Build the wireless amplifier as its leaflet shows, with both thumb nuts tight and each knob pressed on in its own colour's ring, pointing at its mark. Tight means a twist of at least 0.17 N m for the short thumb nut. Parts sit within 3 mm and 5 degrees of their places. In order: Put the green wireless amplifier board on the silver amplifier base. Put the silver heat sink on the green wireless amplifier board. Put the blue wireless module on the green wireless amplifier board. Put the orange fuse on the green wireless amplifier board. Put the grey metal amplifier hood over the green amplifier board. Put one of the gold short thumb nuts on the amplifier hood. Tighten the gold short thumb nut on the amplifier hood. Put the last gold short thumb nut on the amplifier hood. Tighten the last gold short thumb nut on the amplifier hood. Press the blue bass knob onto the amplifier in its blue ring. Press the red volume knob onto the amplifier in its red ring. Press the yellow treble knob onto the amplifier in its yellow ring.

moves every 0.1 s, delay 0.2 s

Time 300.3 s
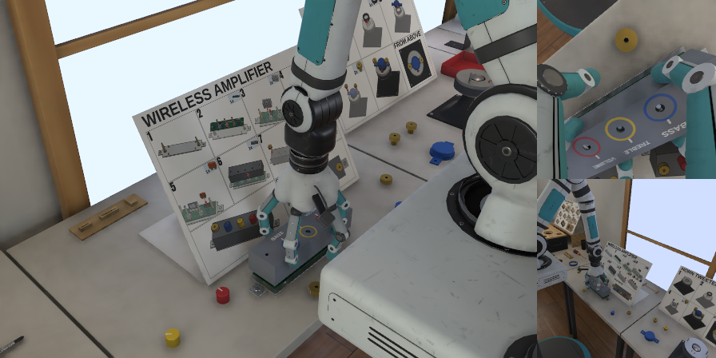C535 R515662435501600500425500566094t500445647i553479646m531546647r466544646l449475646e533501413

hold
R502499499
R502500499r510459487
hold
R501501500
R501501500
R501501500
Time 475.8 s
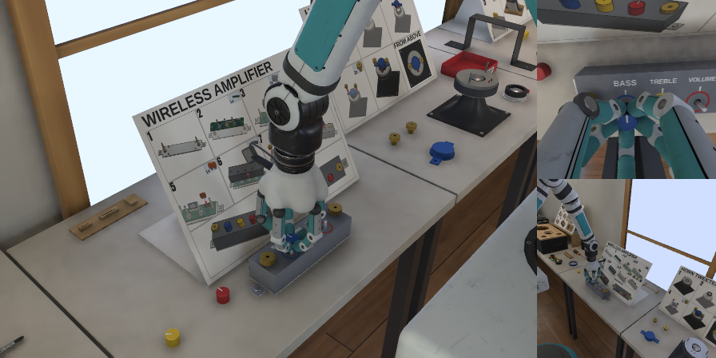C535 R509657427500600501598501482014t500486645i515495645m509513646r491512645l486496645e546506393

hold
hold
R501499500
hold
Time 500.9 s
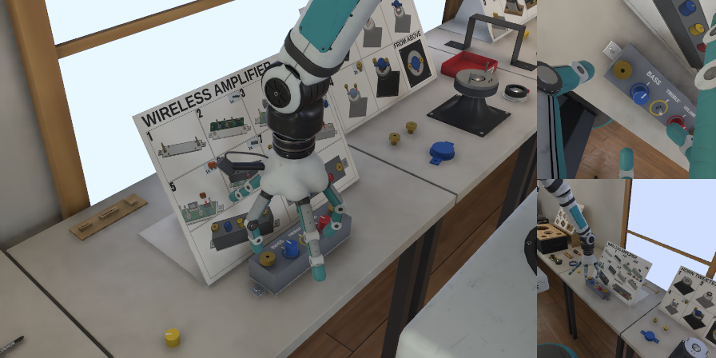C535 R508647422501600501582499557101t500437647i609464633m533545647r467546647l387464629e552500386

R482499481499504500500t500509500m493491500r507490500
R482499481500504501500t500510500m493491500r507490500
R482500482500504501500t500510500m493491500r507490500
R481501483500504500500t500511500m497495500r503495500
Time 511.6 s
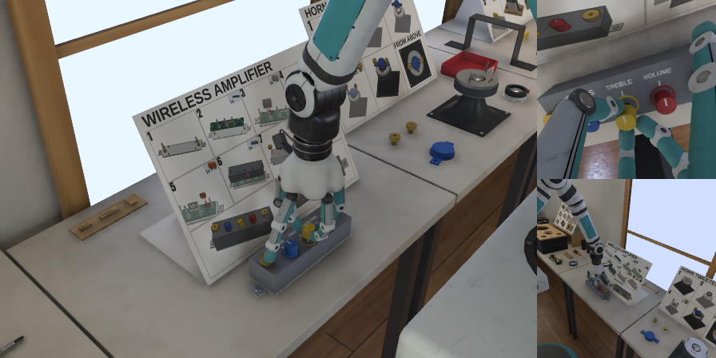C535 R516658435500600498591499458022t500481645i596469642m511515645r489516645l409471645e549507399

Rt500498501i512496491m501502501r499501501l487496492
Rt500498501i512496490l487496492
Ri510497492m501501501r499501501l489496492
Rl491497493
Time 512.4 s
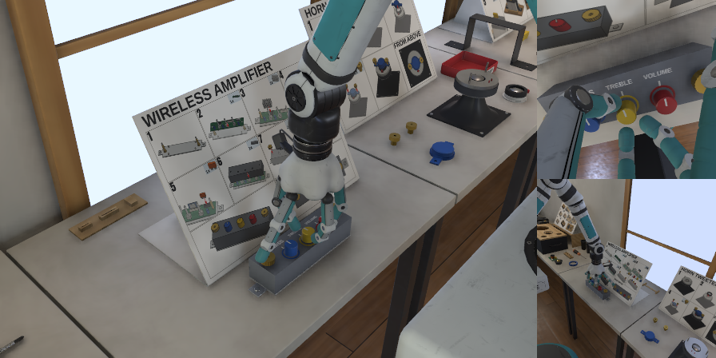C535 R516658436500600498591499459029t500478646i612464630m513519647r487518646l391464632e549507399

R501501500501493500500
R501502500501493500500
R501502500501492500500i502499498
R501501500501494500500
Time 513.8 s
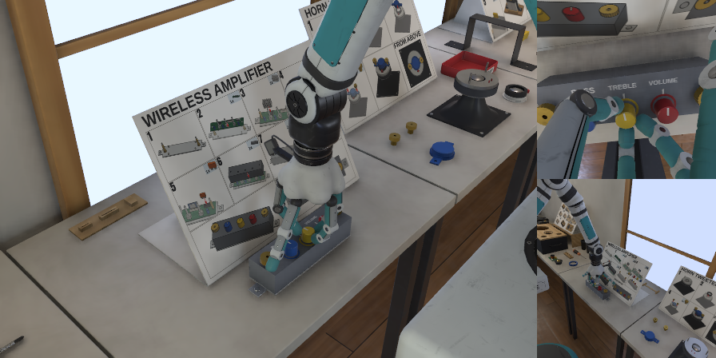C535 R516659436500600500597500474020t500482646i611464631m510515647r489515647l390464632e549507399

Rt500518488i497501502m490485489r511485489l501500501
Rt500519488i494502505m489485489r511484489l505502504
Rt500516490i494502505m490488491r509486491l507503506
Ri494502505l506502505
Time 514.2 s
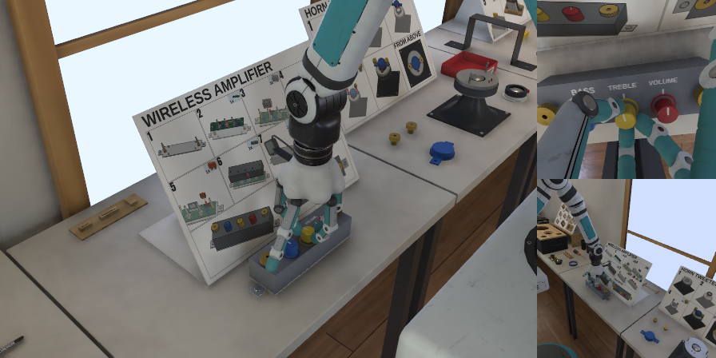C535 R516659436500600500597500474016t500484646i610464631m509512646r491513646l390464632e549507399

R501500500499505500500i494502505l506502505
R501500500498509500500i494502504r510486490
R501501500498507500500i494502504
R501501500
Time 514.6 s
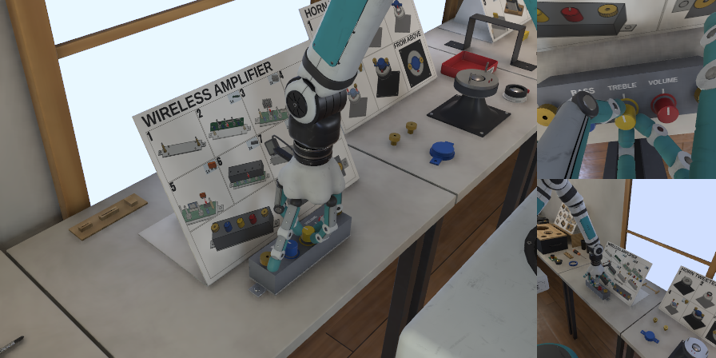C535 R516659436500600499596500471015t500484645i603466637m509512646r491513646l397467638e549507399

R501502500i496501503
R501503500
R501504500t500517490i498501501m489488491
R501504500t500519488i503499498m488486489r512484489
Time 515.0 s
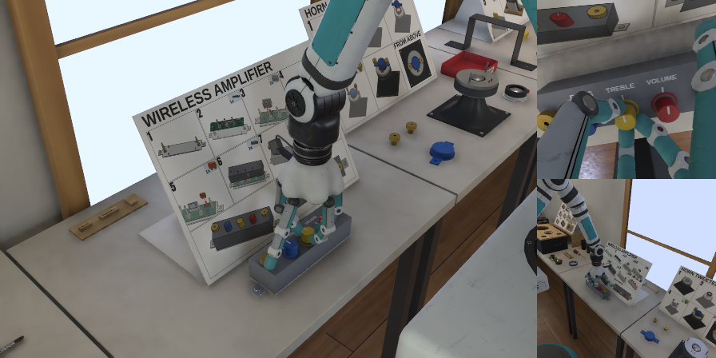C535 R516660436500600498594499466015t500485645i598468641m509512646r491513646l400468640e548508400

R501504500t500521486m487484488r513482487
Rt500522485m486484487r513482486
hold
hold
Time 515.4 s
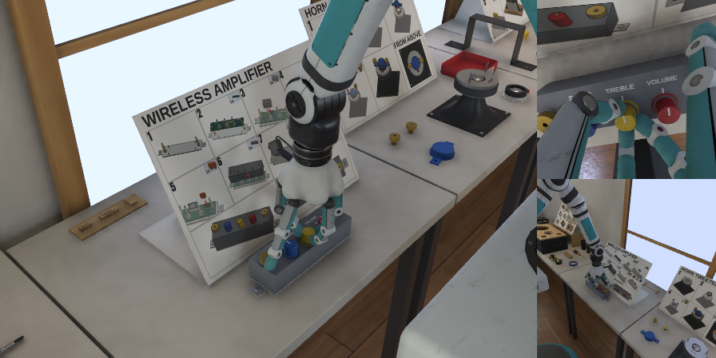C535 R516660436500600498594499466014t500485645i596469643m509512646r491513646l400468640e548508401

R501502500
R501500500
R501499500
R501498500
R501497500
hold
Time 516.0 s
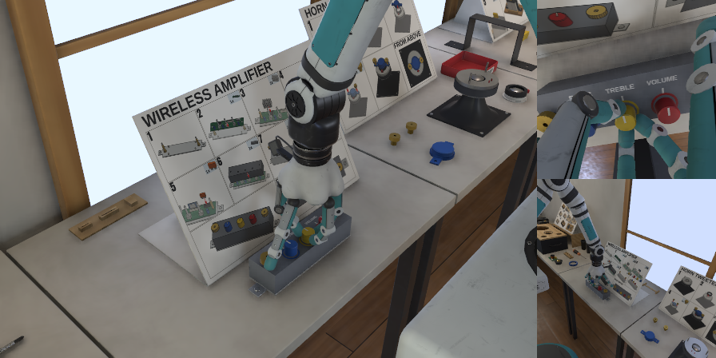C535 R516660436500600497594499466014t500485645i600468640m509512646r491513646l400468640e548508400

R501497499
hold
R501499500
hold
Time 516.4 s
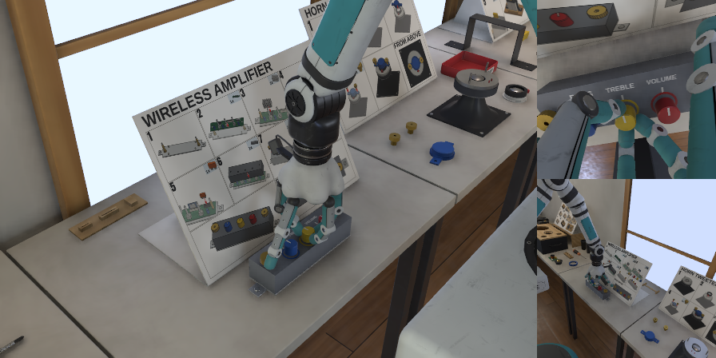C535 R516660436500600498594499466014t500485645i600468640m509512646r491513646l400468640e548508400

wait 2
R501500500
R501501500
R501501500
hold
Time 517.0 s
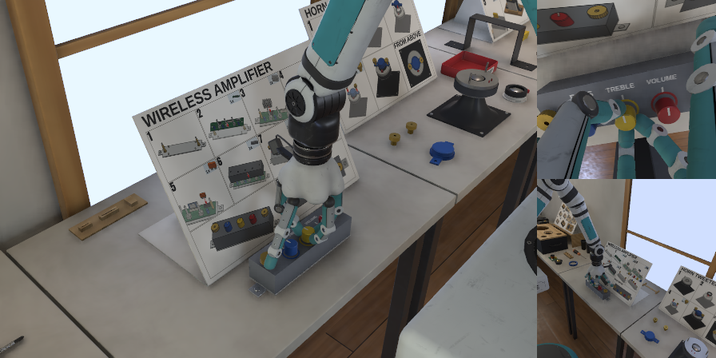C535 R516660436500600498594499466014t500485645i600468640m509512646r491513646l400468640e548508400

R501500500
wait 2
Rt500511494m492492494r508490494
Rt500501500m500499500r500499500
Rt500499500m500501500r500501500
hold
Rt500500499m500500499r500500499
Rt500499499m501501499r500500499
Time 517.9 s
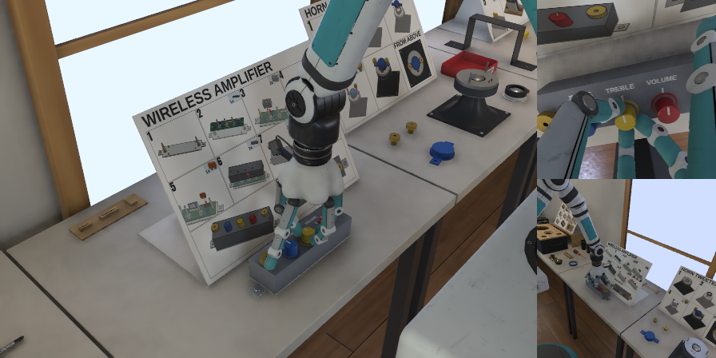C535 R516660436500600498594499466017t500483646i600468640m510513646r490514647l400468640e548508400

Rt500497499m502502499r498502499
Rt500497500m502503500
Rm501502500r498502500
Rt500499501i504499497m501502501r499502501l496499497
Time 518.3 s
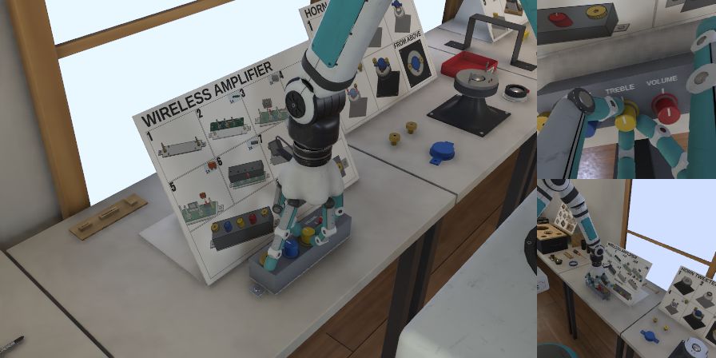C535 R516661436500600498594499466021t500481645i600468640m511515645r489515645l400468640e548508400

Rt500499501i506498496m501502501l494498495
Rt500498501i510497491l491497492
Ri509497493m501501501
Ri508497493l493497494
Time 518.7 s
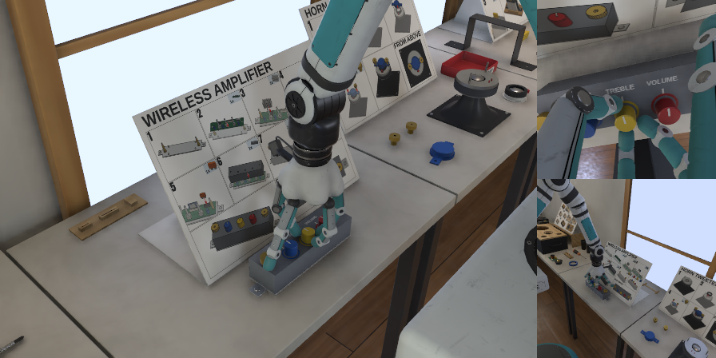C535 R516661436500600498594499466026t500479646i603467638m512517646r487517646l396467637e548508400

Rm501501500l495498496
R501498500i503499497
R501495499
R501492499r499501500
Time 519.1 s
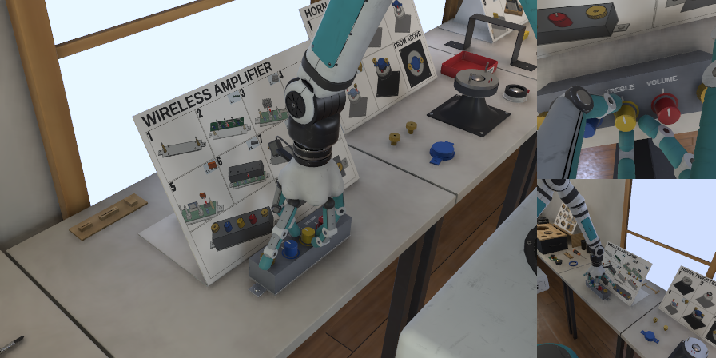C535 R516660436500600498594499466028t500478646i611464630m513518647r487517646l388463630e548508400

R501488500
R502484500
R503481500
R505479500t500495500m502503500r498503500
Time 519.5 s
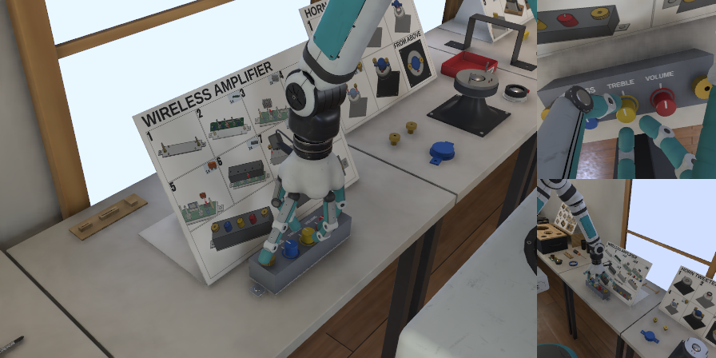C535 R516656436500600498594499466029t500478646i613463629m513518646r487518646l387463629e550507399

R507478500t500492500m504506500r496506500
R510478500500499500500t500496500m502503500r498503500
R513479500501498500500t500496500m503504500r497504500
R515480501501498500500
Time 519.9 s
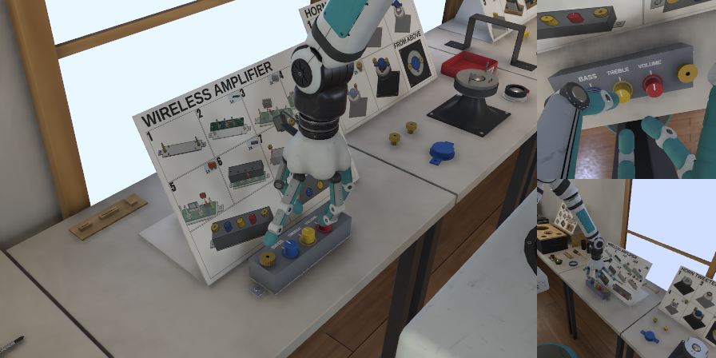C535 R518648436500600498594499466035t500474646i613463629m515521646r485520646l387463629e555502393

R517481502500498500500t500494500m504505500r496505500
R519482503500498500500t500492500m505507500r495507500
R520484502500498500500t500490500m506509500r494509500
R520484502500498499500t500489500m507509500r493509500
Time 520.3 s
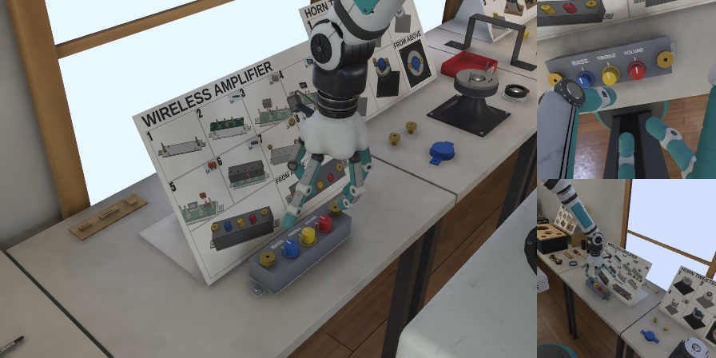C535 R524640436500600499595500469045t500469646i613463629m518525646r482525646l387463629e562497387

R519484502501498499500t500489500m507509500r493510500
R519484502501498500500t500489500m507510500r493510500
R518485502500498500500t500489500m507510500r493510500
R516487502500498500500t500489500m507510500r493509500
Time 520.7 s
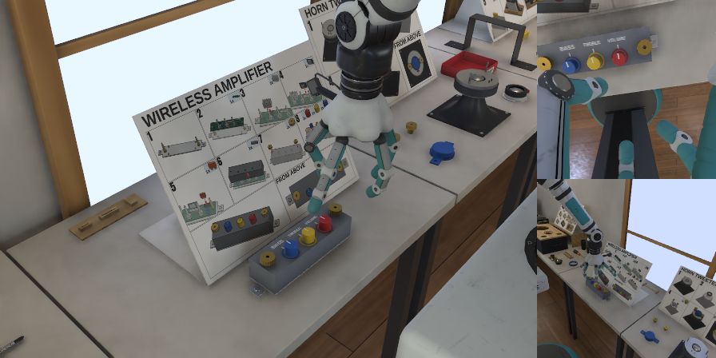C535 R533632437500600500596500472074t500454646i613463629m526536646r474536646l387463629e569493382

R514490501500498500500t500489500m507510500r493509500
R510492501500498500500t500491500m506508500r494508500
R507494501
R505496500500499500500m502502500
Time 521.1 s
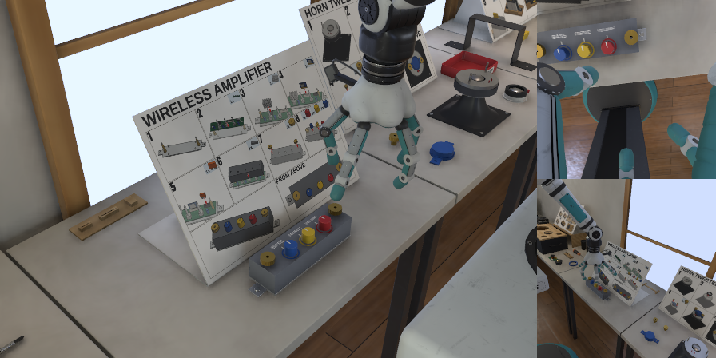C535 R540627438499600500597501475102t500441646i613463629m534548647r465547646l387463629e574491377

hold
R501499500
hold
hold
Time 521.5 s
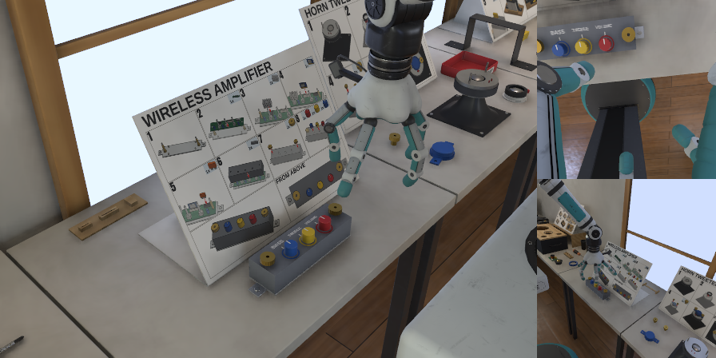C535 R541625438499600500597501476110t500437646i613463629m537551647r463551646l387463629e576491375

hold
hold
hold
hold
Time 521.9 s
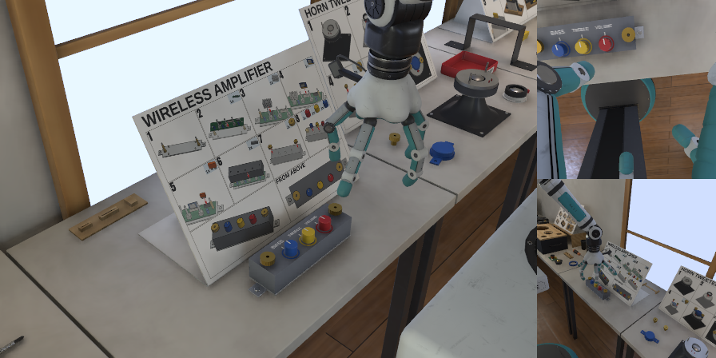C535 R541625438499600500597501476110t500437646i613463629m537551647r463551646l387463629e576491375

hold
hold
hold
hold
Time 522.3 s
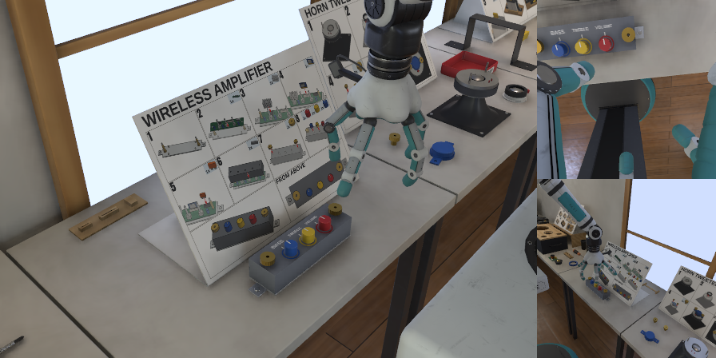C535 R541625438499600500597501476110t500437646i613463629m537551647r463551646l387463629e576491375

done
